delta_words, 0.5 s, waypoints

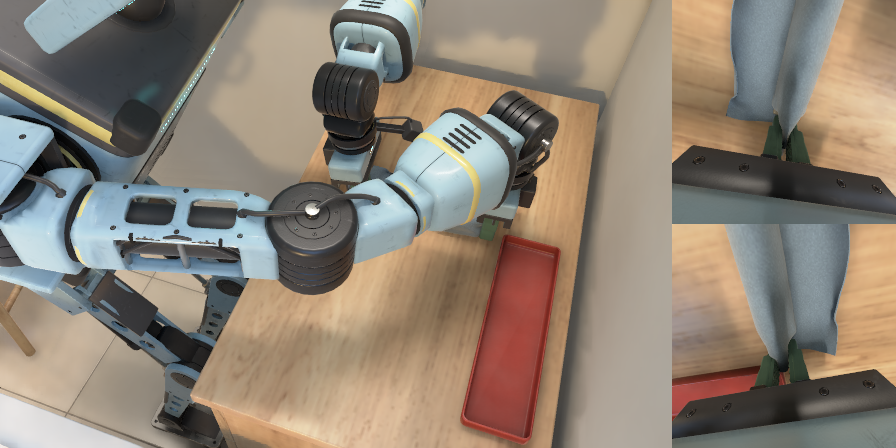R 225 756 572, 0 100 0, 28 0 96, 13. L 37 754 633, 13 99 -4, -29 0 -96, 7. Base. Camera 771, -1 79 61, 100 1 0

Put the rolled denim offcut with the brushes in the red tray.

R right 1 up 8 near 1 close 4 L left 1 up 8 near 1 close 1
